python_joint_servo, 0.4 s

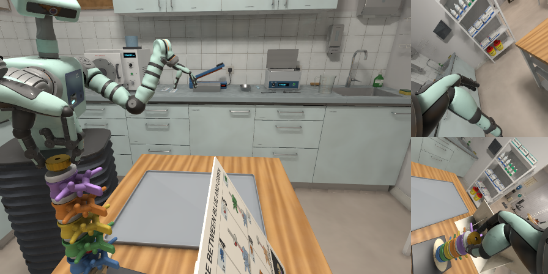R joints -23 79 70 80 132 -120 13, 270 -667 1160, 0 0 -100, 100 7 0, 18, tips 14 18 105, 12 61 105, 5 38 59. L joints 65 -14 25 108 44 -161 55, 535 167 1108, 0 0 -100, -100 0 0, 81, tips 13 10 103, 18 -89 104, 3 -90 105. Torso joints 269. Base. Camera 417 -988 1305, 17 91 -37, 98 -19 -1
right.servo_j([-0.394, 1.375, 1.221, 1.392, 2.306, -2.093, 0.235])
right.gripper.move(0.018)
right.move_thumb(0.014, 0.018, 0.105)
right.move_index(0.012, 0.061, 0.105)
right.move_middle(0.005, 0.038, 0.059)
left.servo_j([1.133, -0.251, 0.435, 1.881, 0.762, -2.805, 0.968])
left.gripper.move(0.081)
left.move_thumb(0.013, 0.010, 0.103)
left.move_index(0.018, -0.089, 0.104)
left.move_middle(0.003, -0.090, 0.105)
torso.move(0.269)
base.move(0.000, 0.000, 0.000)

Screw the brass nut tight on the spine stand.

right.gripper.move(0.010)
right.move_thumb(-0.004, 0.025, 0.105)
right.move_index(0.029, 0.055, 0.105)
